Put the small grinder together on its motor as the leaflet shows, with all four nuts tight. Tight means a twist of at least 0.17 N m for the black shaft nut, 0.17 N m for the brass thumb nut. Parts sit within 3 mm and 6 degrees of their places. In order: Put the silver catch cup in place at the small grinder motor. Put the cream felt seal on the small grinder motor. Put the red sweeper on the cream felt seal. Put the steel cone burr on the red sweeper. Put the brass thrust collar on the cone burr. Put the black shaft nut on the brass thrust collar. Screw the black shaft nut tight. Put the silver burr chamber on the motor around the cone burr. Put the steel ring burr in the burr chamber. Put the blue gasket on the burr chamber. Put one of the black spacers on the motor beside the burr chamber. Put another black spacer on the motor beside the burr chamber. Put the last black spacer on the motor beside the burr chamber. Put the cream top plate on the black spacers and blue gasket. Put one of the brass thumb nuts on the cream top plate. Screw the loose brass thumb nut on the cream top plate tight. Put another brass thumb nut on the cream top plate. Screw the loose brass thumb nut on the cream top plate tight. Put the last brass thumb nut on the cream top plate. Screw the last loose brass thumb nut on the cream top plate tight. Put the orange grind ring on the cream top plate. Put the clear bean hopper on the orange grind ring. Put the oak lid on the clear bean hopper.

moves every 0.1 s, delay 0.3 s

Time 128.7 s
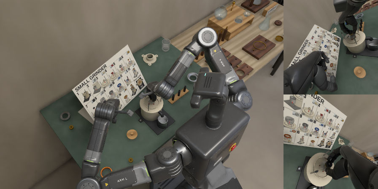C555 R512776439500600500468500595021t515529624i524564625m506565625r490541566l479539560e572700468 L467768408500600500492500400030t516484607i516422608m506456574r490460566l479461560e448751314

Rt502514496i498490498m500493497r500500498l500501498
R501499500500502500500t503526490i498484495m499487493r500500497l500500497
R501499500500513500500t504531486i498482493m499484492l501500497
R501499499500526500500t504528488i498484494m499486494r500500497l501500497
R501499500500533500500t504525490i497486495m500488495r500500497
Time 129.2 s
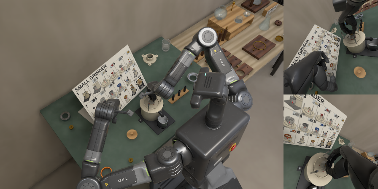C555 R512776439500600499468500595018t515531624i524565626m506563625r490541566l479539560e572700468 L467768408500600500492500400030t516484607i516422608m506456574r490460566l479461560e448751314

R501499500500535500500l500500498
R501499500500535500500t508527488i496485494m499485493r500500497l500500498
R501499500500533499500t511530486i496485494m498484492l500500498
R502499500500522499500t513531485i497485494m498482491r500500497l500501498
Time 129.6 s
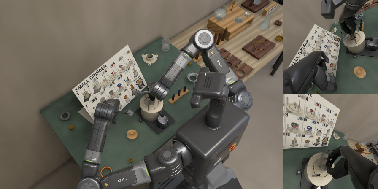C555 R512776439500600499495501600015t511533623i525562625m506562625r490540562l479539556e567701464 L467768407500600500492500400030t516484607i516422608m506456574r490460566l479461560e448751314

R501498500t514529487m500485493l500501498
R501498500t516528487i497484494m500487494r499501498
Rt516527488l500501499
Rt516525489m500488494l500501499
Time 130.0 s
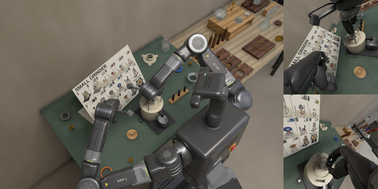C555 R512776439500600499533500594012t507535622i524562625m505560624r491540559l479539554e561702460 L467768408500600500492500400030t516484607i516422608m506456574r490460566l479461560e448751314

R500498501500506501500t516523491i495486495m501490496r500501499
R500498501500515501500t517522491m501491496l500501499e494508500
R500498501500523500500t517521492i496487495r500502499e490521505
R499498501500526500500t518520492i497487495m499492496e488530508
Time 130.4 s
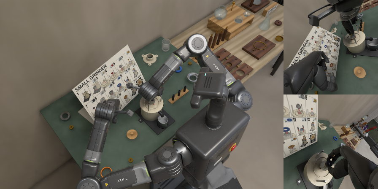C555 R512776439500600500537500593011t508535622i526562625m505560624r490541557l478541552e561703460 L467768408500600500492500400030t516484607i516422608m506456574r490460566l479461560e448751314

R499499501500521500500t518519493i497486495e490527507
R498499502500513501500m499495498
Rt518521492i497484495
Rt518522491i497483494m501499500
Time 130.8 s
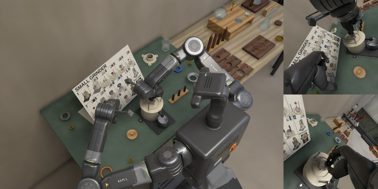C555 R513776439501600500561500579011t509535622i524563625m506558623r490543556l478542551e558709462 L467768407500600500492500400030t516484607i516422608m506456574r490460566l479461560e448751314

Rt518521491
Rt513517494i497485495m500498499
R497499504500500501500t505506499i499495499m499499500
Rt500499500i500501500m499500500
Rt501499500i500501500m500502500
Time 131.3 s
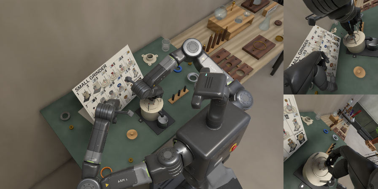C555 R513776438500600500567500575009t510536622i524564625m506555622r490543556l478542551e557713463 L467768407500600500492500400030t516484607i516422608m506456574r490460566l479461560e448751314

R498497503t502498500i500502500m500503500
R501487506500499500500t502498500i500502500m500503500e505485496
R507478511500497500500t503494501i500505500m500508501r500499501l500499501e515469495
R521477522500494501500t505492501m501510501r500499502e531456499
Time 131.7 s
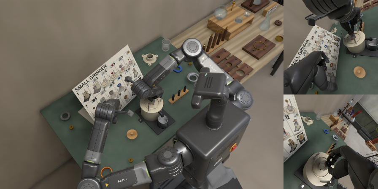C555 R513776438500600500567500575012t507534622i524565626m505556623r490543556l478542551e557713463 L467768407500600500492500400030t516484607i516422608m506456574r490460566l479461560e448751314

R535486531500491501500t505493501i499502500m501509502r500498506l501498505e544454504
R544500537500490500500r500499504l501499503e549466512
R546511539500489500500t502499501m501502501l501499506e547486521
R544519539500489499500r500498503e546501528
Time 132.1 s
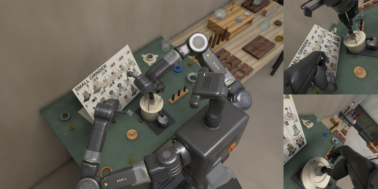C555 R516770444500600500563500578027t512527623i524570626m505566624r490542557l478541552e562703462 L466768408500600500492500400030t516484607i516422608m506456574r490460566l479461560e448751315

R543520539500489500500r500498503l500499504e547509529
R543521539500489500500r500499503l500500502e550511527
R544520539500489500500r500500502l500500501e554515526
R544520539500489500500e557521524
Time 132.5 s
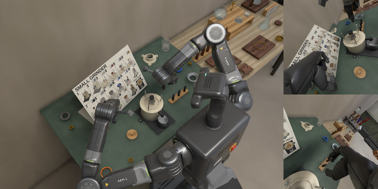C555 R532773457500600500552500585030t515524624i523570626m506569625r490540562l479539557e581695469 L467768408500600500492500400030t516484607i516422608m506456574r490460566l479461560e448751314

R544521538500489500500r500501501
R544521538501489500500r500501501
R543520538501489500500e569538512
R543520538501489500500e574552508
